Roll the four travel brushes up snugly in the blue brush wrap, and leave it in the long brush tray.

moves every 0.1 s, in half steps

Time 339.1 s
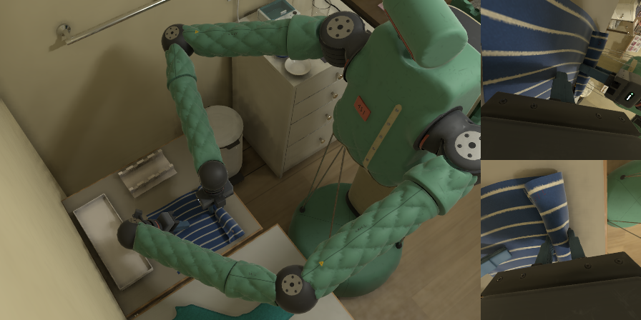C558 R479852425502600501588498548027e456781546 L455852406561567542555426537000e536785337

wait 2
R504496499500500500514
R506496499500500500504
R506496501
R504496501
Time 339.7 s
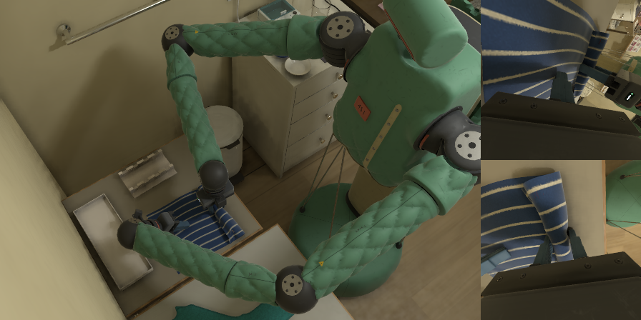C558 R480852425502600500588498548032e456781547 L455852406561567542555426537000e536785337

hold
hold
hold
hold
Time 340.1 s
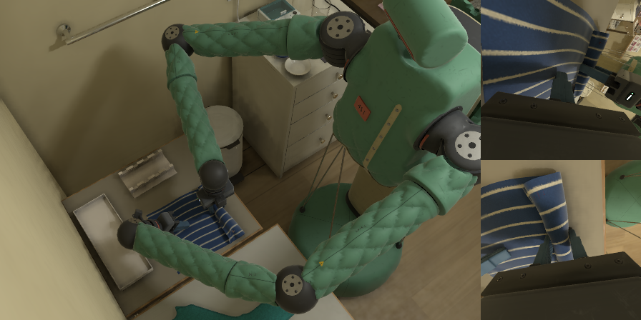C558 R480852425502600500588498548032e456781547 L455852406561567542555426537000e536785337

hold
hold
hold
L502500500
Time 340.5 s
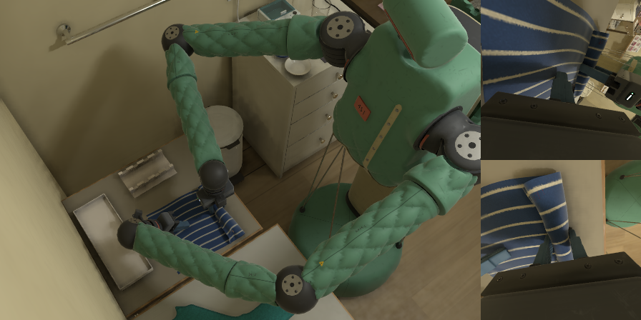C558 R480852425502600500588498548032e456781547 L455852406561567542555426537000e536785337

hold
L504500499
hold
hold
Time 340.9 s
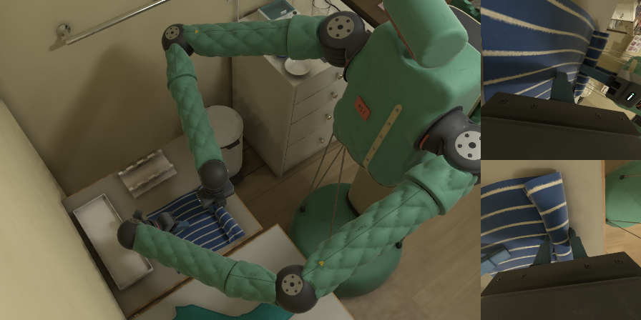C558 R480852425502600500588498548032e456781547 L455853406561567542555426537000e536786337

L500500498
L498500498
L497500495
L494500492
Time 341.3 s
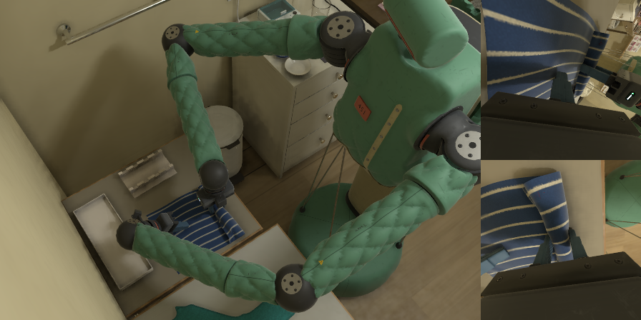C558 R480852425502600500588498548032e456781546 L454853406562567542555425537000e536786338

L494500492
L494498492
L494498492
L495500495
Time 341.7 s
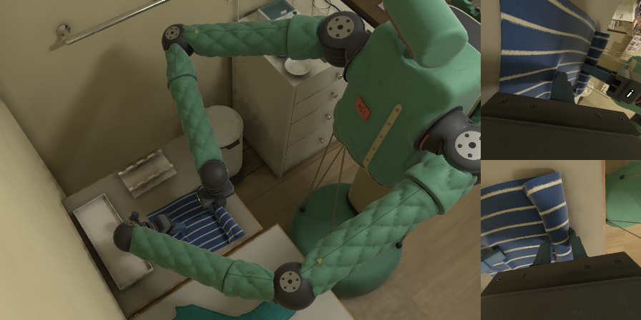C558 R480852425502600500588498548032e456781546 L452853405562566542555425537000e535786339

L497498495
L497498495
hold
hold
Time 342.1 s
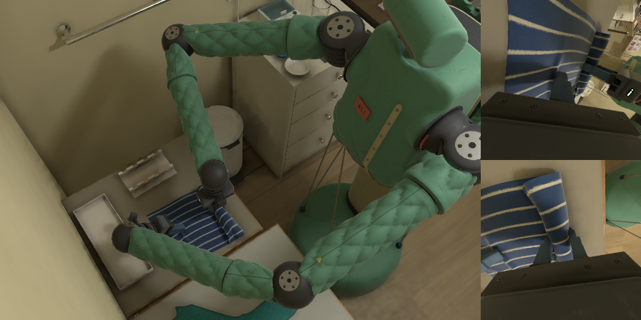C558 R480852425502600500588498548032e456781546 L451853404562567542555425537000e535785340

hold
R502498498 L505488497500500502507
R502500498 L510476494498500502512
L515466487497500503500
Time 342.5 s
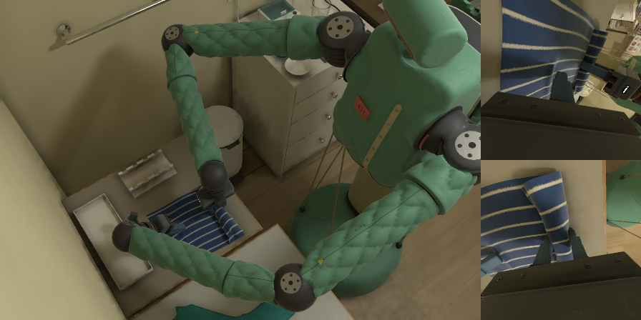C558 R480852425502600500588498548032e456781546 L452850403561567541556426538008e535784338

R504498501500500500497 L521462478497500505515
L528468465497500505500
L535478457497500505504e523486462
R502498498502500500497 L542486442497500505500e532488452
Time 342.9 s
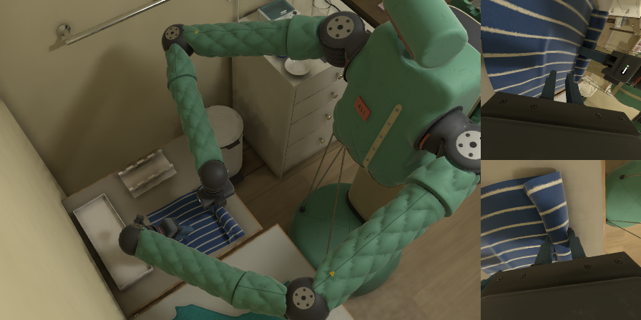C558 R480852425502600501588498548028e456781547 L458844395558571539559430540019e541780328

L549488431499500506503e542492444
R502498500500500502497 L554492426499500506500e548494443
L556490425497500505504e549492446
R502498500500500500500 L552490436497500503500e545494455
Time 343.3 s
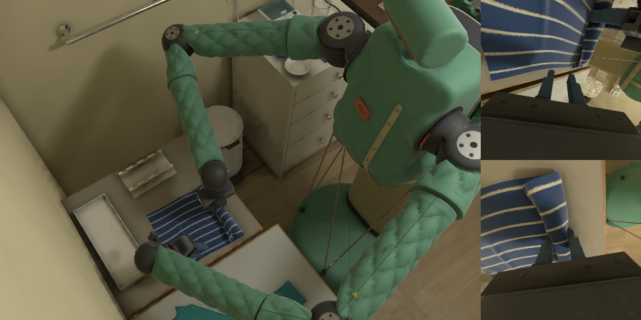C558 R480852425501600501588498548027e456781547 L468842381555574538562433541026e553777313

L544490451497500505503e537494463
L537490472491500510500
L535492492488500518504
L534490502486500524500
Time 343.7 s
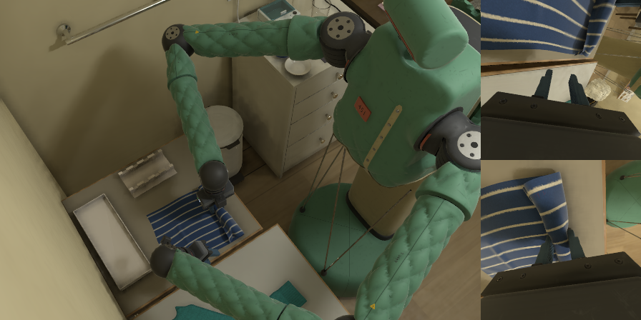C558 R480852425502600501588498548027e456781547 L477840374547582533568443546033e563773303

L536490502483500529505
L536490506481500530500
L537490508481500529504e528474476
L539488511481500529500
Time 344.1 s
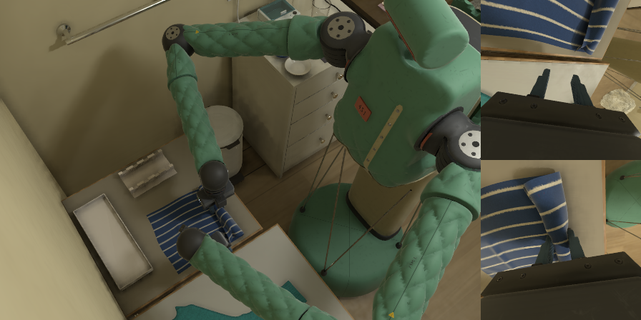C558 R480852425502600501588498548027e456781547 L485837376527594520578466552042e571767296

L539486511481500530504
L539490511481500530500
L537490510483500529504
L532492511483500529500
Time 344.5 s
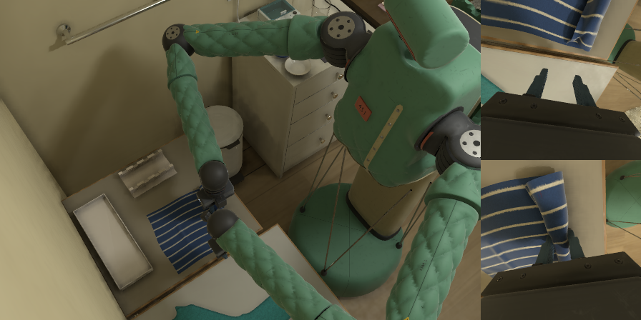C558 R480852425502600501588498548026e456781547 L493834379504600506583493555050e578762291

L531492509481500529500e512484491
L526492510481500529500e508484494
L524492512481500530500
L524492514481500530500
